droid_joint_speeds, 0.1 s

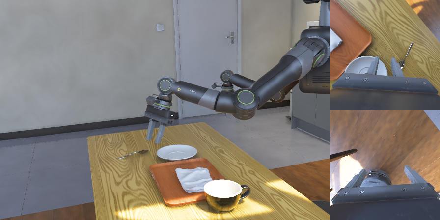R joints 38 5 75 7 -112 9, 596 -201 734, 0 0 -100, 0 -100 0, 110. L joints 33 55 66 34 -92 68, 565 643 837, 18 29 -94, 98 -15 14, 35. Torso joints 615. Camera -158 1711 1271, 51 -82 -24, -86 -52 -6

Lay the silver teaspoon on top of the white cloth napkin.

[0.00, 0.00, 0.01, 0.00, 0.00, 0.00, 0.00, 0.52, -0.57, -0.76, -0.94, 0.69, -1.09, 0.68, 0.000]
